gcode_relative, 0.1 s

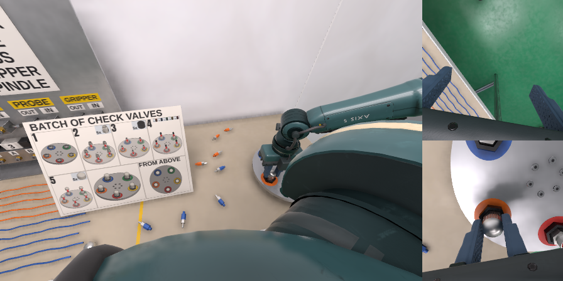R 235 -387 76, 0 0 -100, -50 -87 0, 27. L 237 424 265, 0 0 -100, -42 91 0, 110. Base. Head -34 45. Camera 97 -46 532, 59 -40 -70, -56 -83 0

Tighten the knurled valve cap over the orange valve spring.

T1 G91 G1 X0.0 Y0.0 Z-1.0 A0.0 B0.0 C-0.9 S21.4
